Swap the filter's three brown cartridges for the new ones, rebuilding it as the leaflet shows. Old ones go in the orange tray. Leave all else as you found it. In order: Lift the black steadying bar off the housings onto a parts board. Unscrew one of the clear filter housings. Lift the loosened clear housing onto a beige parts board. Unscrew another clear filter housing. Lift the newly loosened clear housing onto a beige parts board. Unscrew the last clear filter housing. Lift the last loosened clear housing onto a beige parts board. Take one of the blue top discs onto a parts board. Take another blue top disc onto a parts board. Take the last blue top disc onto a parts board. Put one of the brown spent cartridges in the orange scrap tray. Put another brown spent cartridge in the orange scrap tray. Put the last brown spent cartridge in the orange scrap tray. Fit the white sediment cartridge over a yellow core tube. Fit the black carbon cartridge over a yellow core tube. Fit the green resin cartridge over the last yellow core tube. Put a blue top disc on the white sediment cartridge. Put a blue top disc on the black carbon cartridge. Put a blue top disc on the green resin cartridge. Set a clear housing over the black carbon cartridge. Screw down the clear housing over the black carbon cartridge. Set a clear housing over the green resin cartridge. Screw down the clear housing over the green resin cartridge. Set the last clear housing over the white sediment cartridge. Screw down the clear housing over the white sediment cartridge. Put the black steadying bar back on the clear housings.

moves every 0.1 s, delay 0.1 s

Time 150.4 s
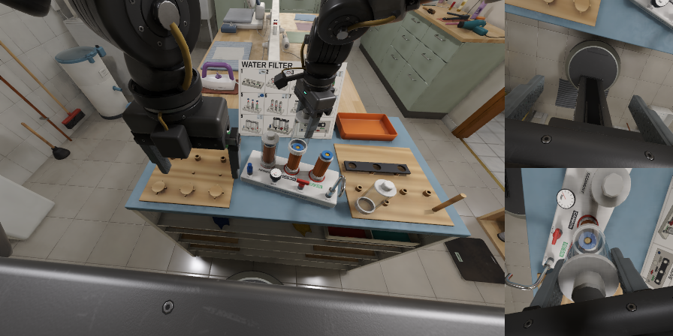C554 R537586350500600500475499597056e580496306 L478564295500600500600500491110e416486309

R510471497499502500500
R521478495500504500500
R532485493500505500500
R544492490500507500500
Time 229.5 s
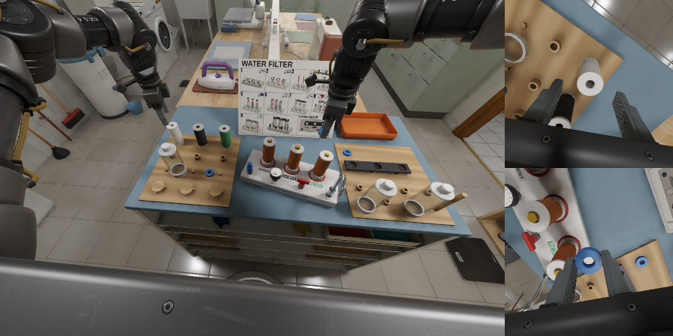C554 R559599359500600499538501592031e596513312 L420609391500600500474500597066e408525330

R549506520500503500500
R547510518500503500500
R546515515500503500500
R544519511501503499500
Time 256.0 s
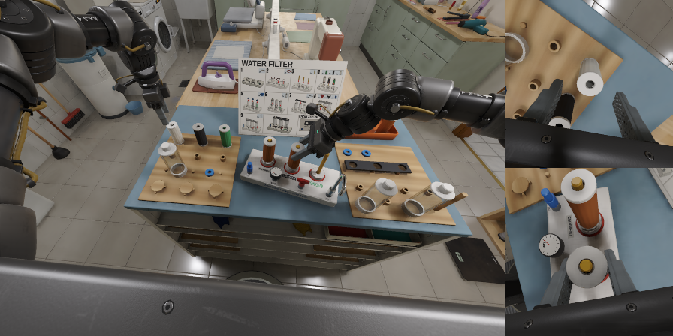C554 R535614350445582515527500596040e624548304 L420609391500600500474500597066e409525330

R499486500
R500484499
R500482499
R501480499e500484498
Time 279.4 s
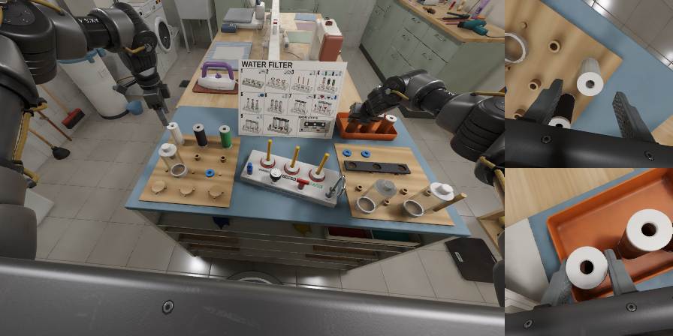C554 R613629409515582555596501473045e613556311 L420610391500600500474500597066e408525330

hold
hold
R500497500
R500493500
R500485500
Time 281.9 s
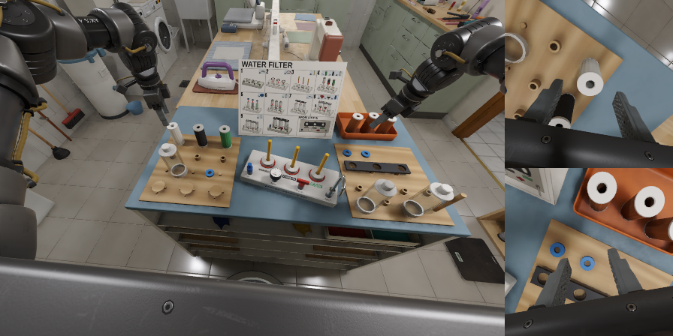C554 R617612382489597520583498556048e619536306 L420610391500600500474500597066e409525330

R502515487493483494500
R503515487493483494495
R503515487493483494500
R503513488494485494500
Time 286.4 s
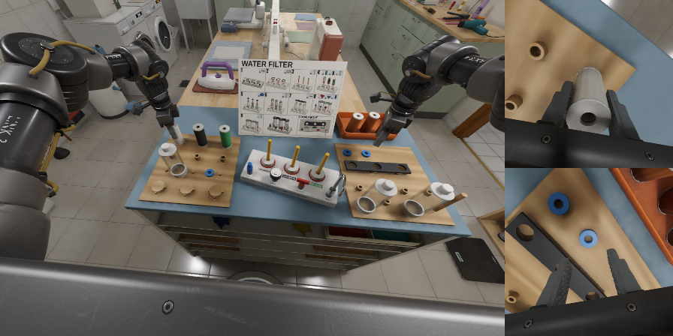C554 R618622372500600500551500586046e611538312 L420630392500600500474500597042e409541333

L500480500
L501474499
L504469498500501500500
L508467496499502500500
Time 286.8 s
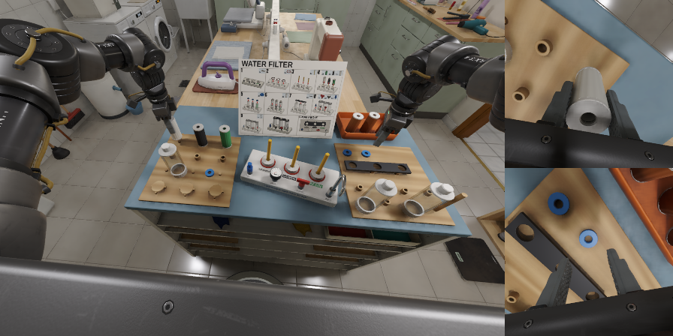C554 R618622372500600500551500586046e611538312 L421622392500600500474500597042e409536333

L516466493500503500500
L524466490500504500500
L532468487500505500500
L538469485499506500500e510473495
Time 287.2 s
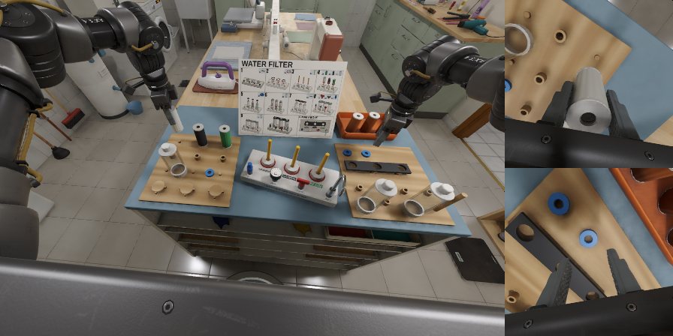C554 R618622372500600500551500586046e611538312 L428609389500600501479499598042e409527331

L541470483499507500500e513472495
L542471482499507500500e515470494
L543474481500507500500e518473494
L545477482500507500500e521478495
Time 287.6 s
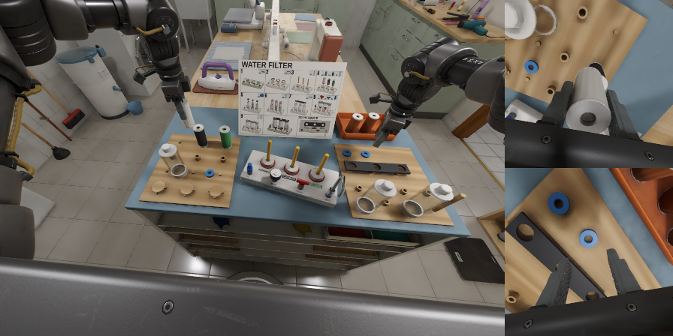C554 R618623372500600500551500586046e611539312 L444598382500600500488500599042e413517329

L547484483500506499500e523486498
L550488483499505499500
L551492483499505500500
L551494483500504500500e532489498
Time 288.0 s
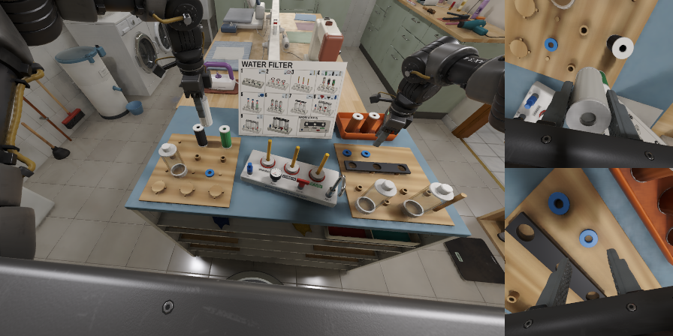C554 R618623372500600500551500586046e612538312 L463591375500600500496500600042e423510328

L552495483500504500500e534489497
L551495483500505500500e534492497
L551495483500505499500
L550496483500504499500
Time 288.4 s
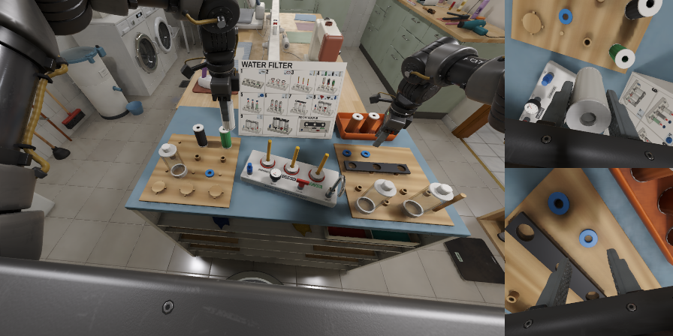C554 R618623372500600500551500586046e611538312 L483590368500600500502500600042e436507327

L549496483500504500500
L547497483500504500500
L544499484500504500500
L537501487
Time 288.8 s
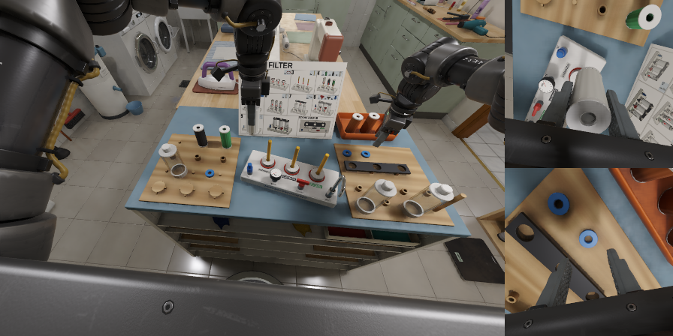C554 R618623372500600500551500586046e611538312 L502588361500600500508500600042e451506325

L528503491
L521504494
L513504496
L508503497
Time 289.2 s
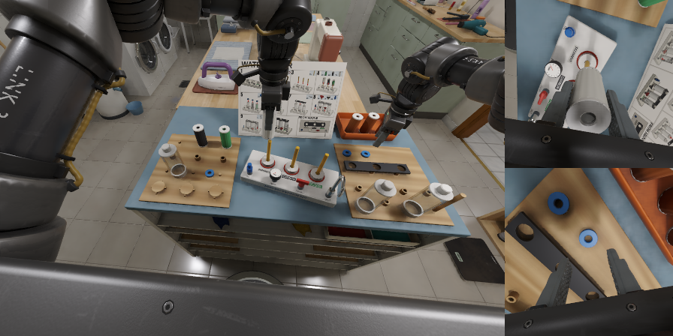C554 R618623372500600500551500586046e611538312 L513590358500600500509500600042e461508323

hold
hold
hold
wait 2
L500500500
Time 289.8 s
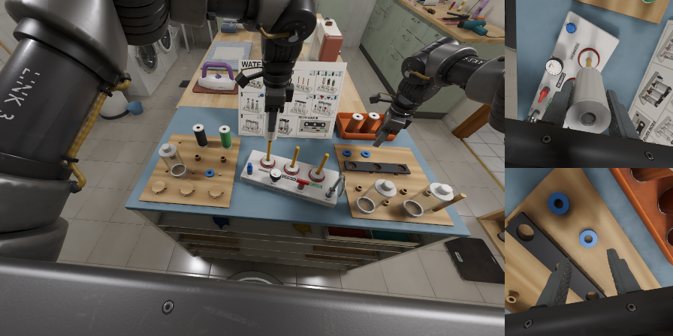C554 R618623372500600500551500586046e611538312 L515590357500600500509500600042e463509323

L500502500
L500504500
L500505500
L500505500
L500504500
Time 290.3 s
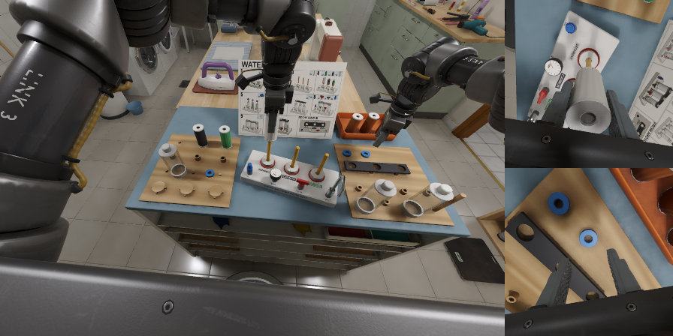C554 R618623372500600500551500586046e611538312 L515592357500600500509500600042e463509323

L500504499
L499505499
L499505500
L499505500
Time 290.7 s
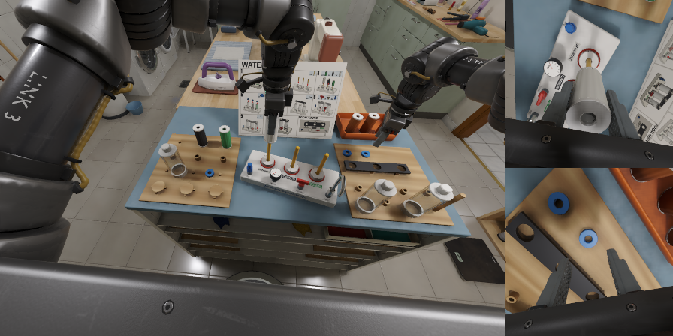C554 R618623372500600500551500586046e611538312 L515594357500600500509500600042e463511324

L500505500
L500505499
L500504499
L500504500
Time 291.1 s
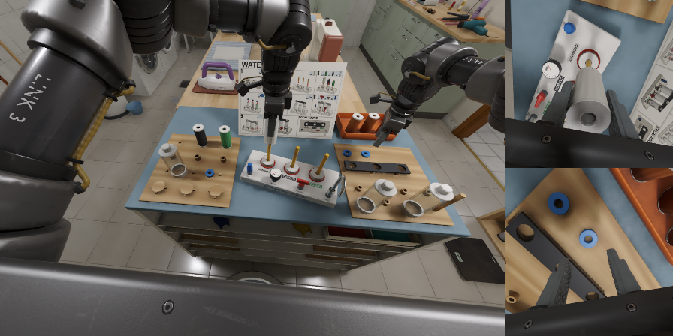C554 R618623372500600500551500586046e611538312 L515596357500600500509500600042e463512325

L500504500
L500505500
L500504500
hold
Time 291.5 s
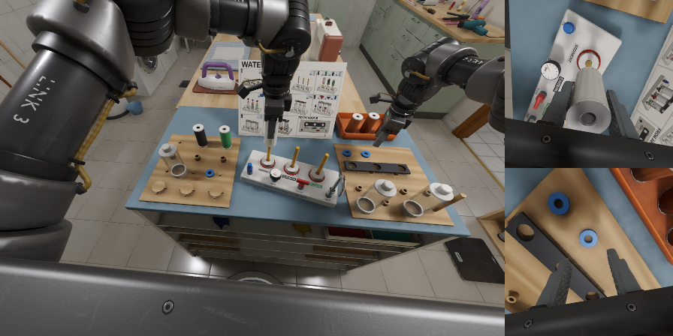C554 R618623372500600500551500586046e611538312 L515598357500600500509500600042e463513325

hold
hold
L499501499
L499504500
L500507500
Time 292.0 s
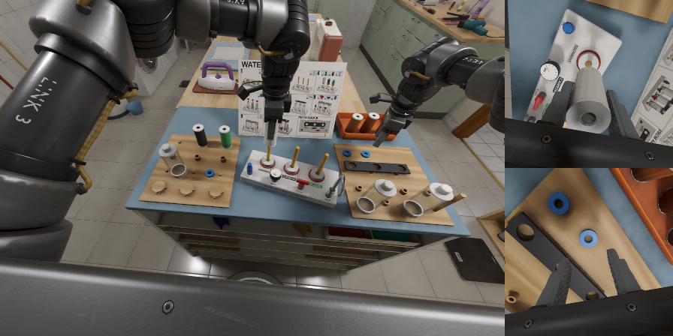C554 R618623372500600500551500586046e611538312 L515599357500600500509500600042e463513325

L500510500
L500513499
L500516499
L500517500
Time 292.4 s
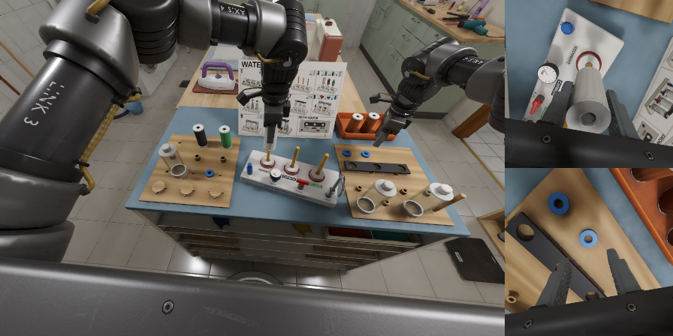C554 R618623372500600500551500586046e611538312 L515603357500600500509500600042e463516327

L500517500
L500516500
L500516500
L500516500
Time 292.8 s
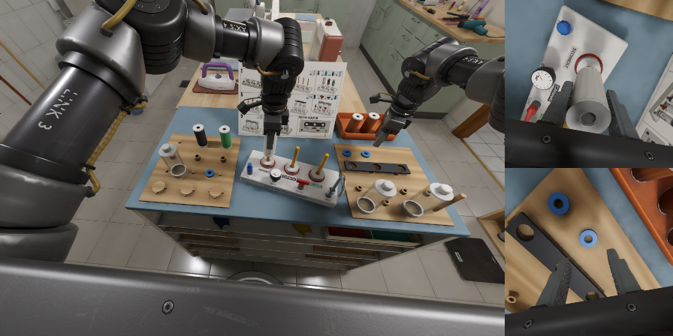C554 R618623372500600500551500586046e611538312 L515610357500600500509500600042e463520328

L499516500
L499515500
L500513500
L500509499
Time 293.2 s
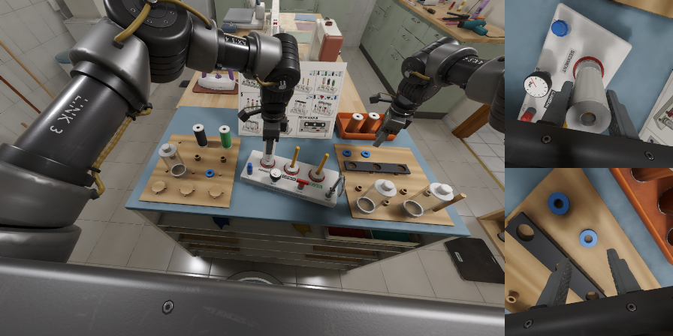C554 R618623372500600500551500586046e611538312 L515616357500600500509500600042e463524329

L500506499
hold
hold
hold
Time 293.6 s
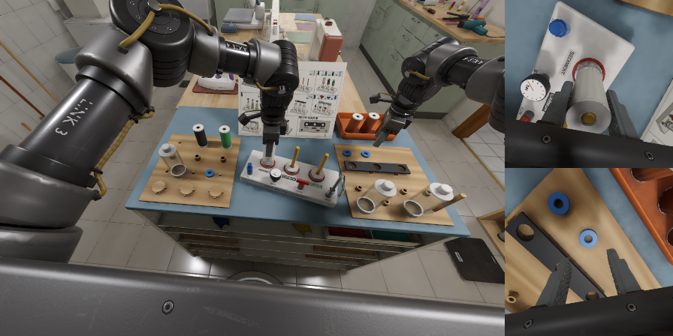C554 R618623372500600500551500586046e611538312 L515619357500600500509500600042e463526330

L500500500
L500501500
L500502500
L500502500
L500502500
L500503499
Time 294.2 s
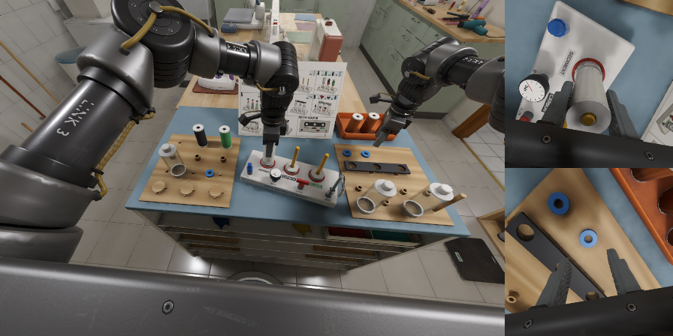C554 R618623372500600500551500586046e611538312 L515619357500600500509500600042e463527330

L499503499
L499503500
L500502500
L500503500
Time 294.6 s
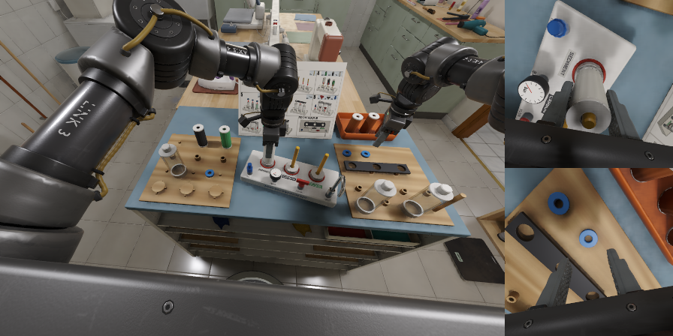C554 R618623372500600500551500586046e611538312 L515620357500600500509500600042e463528330

L500504500
L500500500
hold
hold
hold
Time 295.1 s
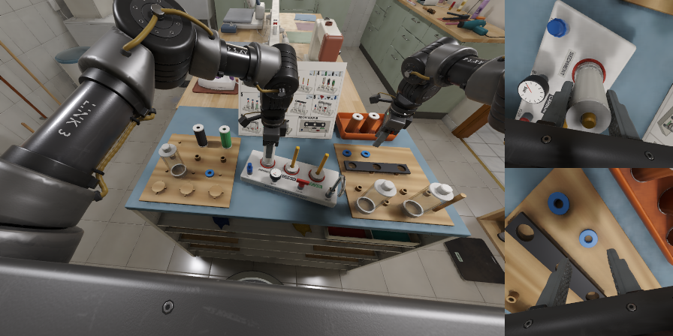C554 R618623372500600500551500586046e611538312 L515620357500600500509500600042e463528330

hold
hold
L500500500500500500514
hold
hold
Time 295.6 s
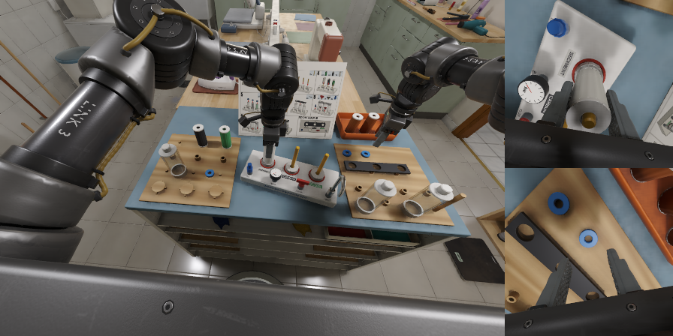C554 R618623372500600500551500586046e611538312 L515620357500600500509500600048e463528330

hold
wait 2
L499496500
L499491500
L500483500
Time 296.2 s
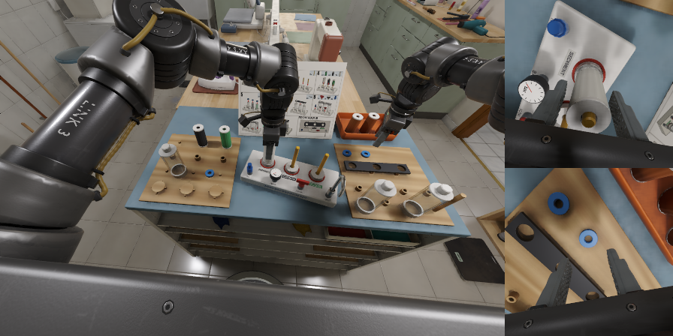C554 R618623372500600500551500586046e611538312 L515619357500600500509500600056e463527330

L500477499
L499470500
L497468501500501499505
L490471504
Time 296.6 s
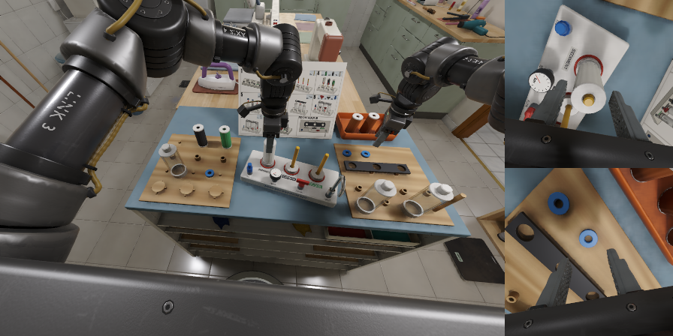C554 R618623372500600500551500586046e611538312 L514610357500600500509500600056e463522329

L481477508500500498500
L470485514499500497500
L462491520499500496500
L455496522499500496500
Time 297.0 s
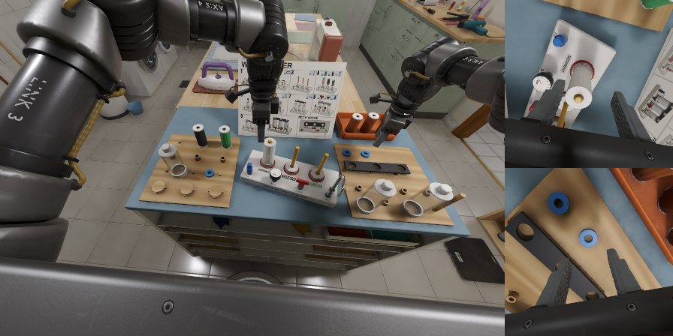C554 R618623372500600500551500586046e611538312 L506602362503600500510500600061e454515329

L453499522500500495500
L453500522500500495500
L454502522500500495500
L454504522500500496500
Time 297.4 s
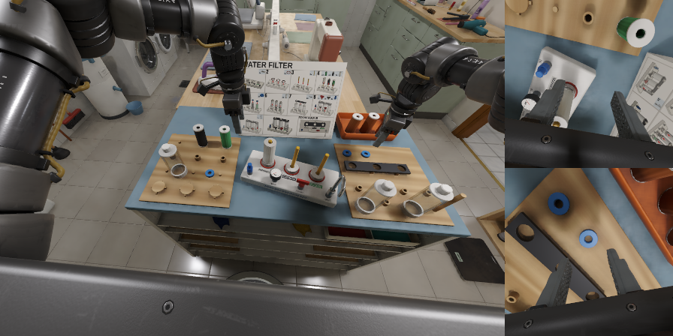C554 R618623372500600500551500586046e612538312 L488601370510599499510500600061e437515331

L453508522499500496500
L454511522499500496500
L454514522500500496500
L454516522500500496500
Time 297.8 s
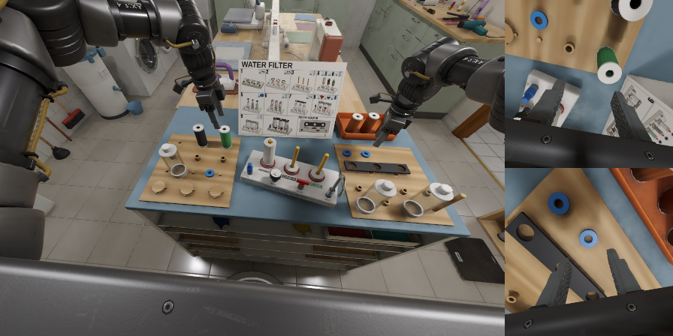C554 R618623372500600500551500586046e611538312 L470604380516599498510500600061e424518331

L457517521500500497500
L462517519500500497500
L468517515e489518503
L477515510500500499500e492517503
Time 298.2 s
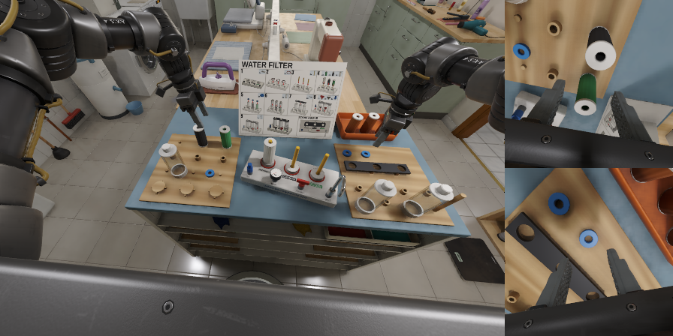C554 R618623372500600500551500586046e612538312 L454611388521598498510500599061e416524332

L486511506
hold
L499501501
hold
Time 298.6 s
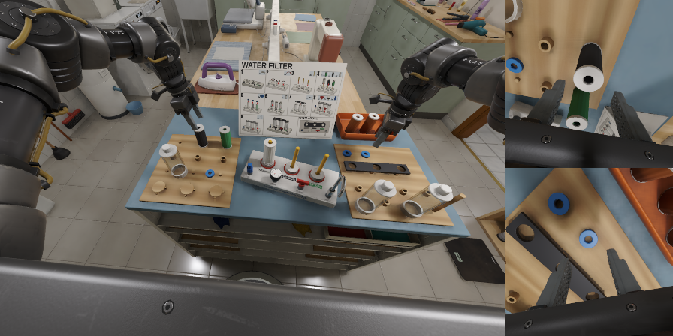C554 R618624372500600500551500586046e612539312 L448616390521598498510500599061e414530333

L500500500
hold
hold
L500503499500500500503
L500506499
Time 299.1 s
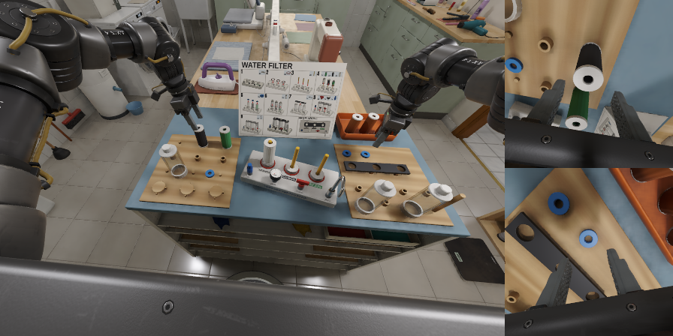C554 R618624372500600500551500586046e612539312 L448616390521598498510500599061e414530333

L500512499
L499517499500500500494
L499523499
L499525499
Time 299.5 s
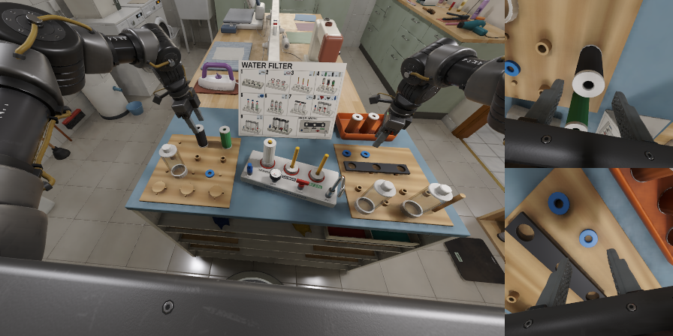C554 R618624372500600500551500586046e611539312 L448620390521598498510500599064e414532333

L499524499
L499521499500499500500
L499515499
L499510500
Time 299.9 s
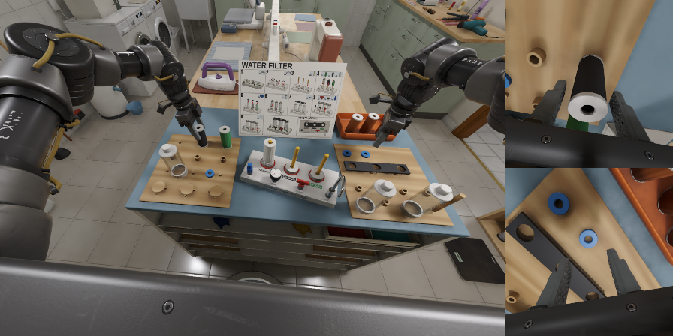C554 R618624372500600500551500586046e611539312 L448629389521598498510500600058e413539334

hold
hold
hold
L500500499500500500460
L500500499500500500460
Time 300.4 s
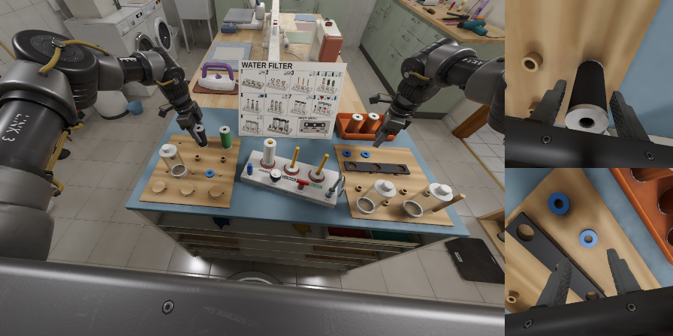C554 R618624372500600500551500586046e611539312 L448632389521598498509500600058e413540334

L500500500500500500460
L500500500500500500460
L500500500500500500460
hold
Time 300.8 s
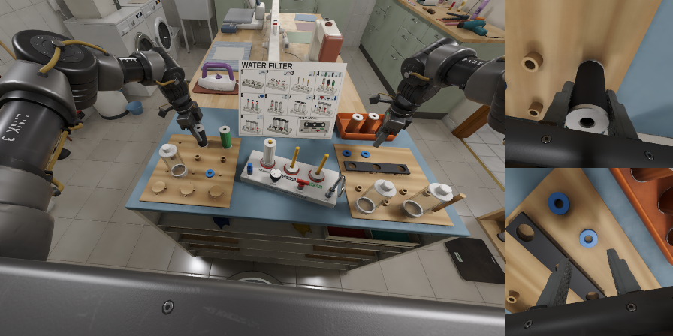C554 R618624372500600500551500586046e611539312 L448632389521598498509500600040e413540334

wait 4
L500498500
L500496500
L500491500
L500486499
L500478499
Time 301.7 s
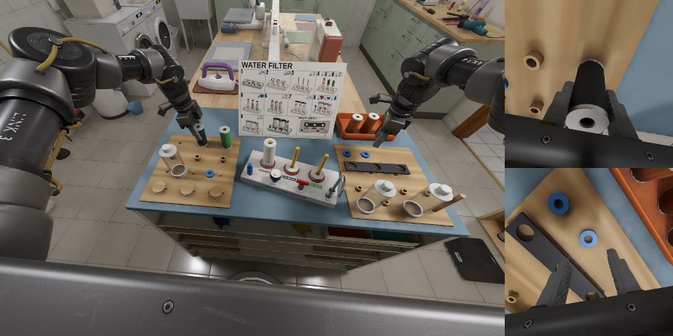C554 R618624372500600500551500586046e611539312 L448630389521598498509500600040e413539334

L500471500
L500464499
L500460499
L500458499
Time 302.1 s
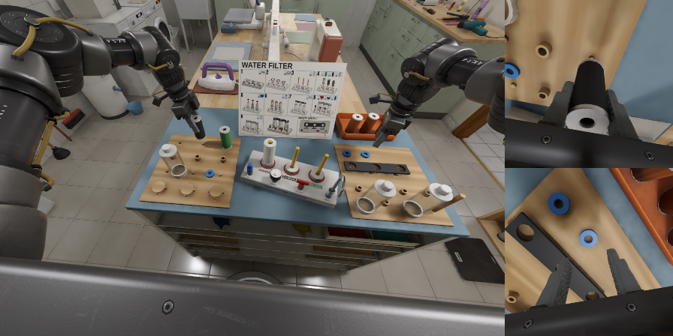C554 R618624372500600500551500586046e611539312 L448618389521598498509500600040e412532333

L501458499
L507461497
L515464495
L525469491
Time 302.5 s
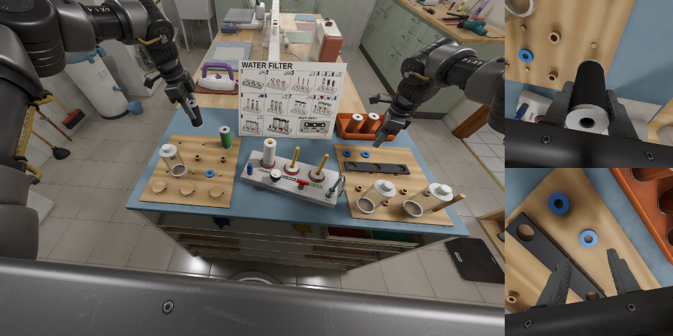C554 R618624372500600500551500586046e612539312 L449602389521598498509500600040e413522331

L534473487
L542478485
L546481484
L549484482
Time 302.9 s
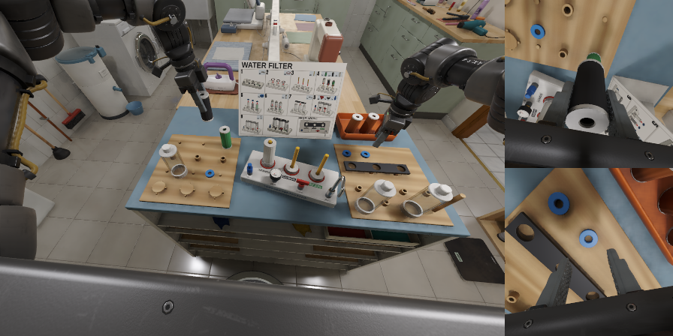C554 R618624372500600500551500586046e611539312 L463592384521598498509500600040e418515329

L550487480
L549491478
L549495477
L549498476
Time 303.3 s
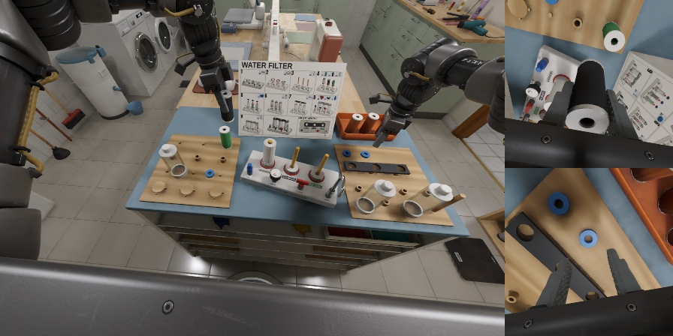C554 R618624372500600500551500586046e611539312 L483588375520598498509500600040e426512329

L549500476
L548500476
L549501475
L549500475
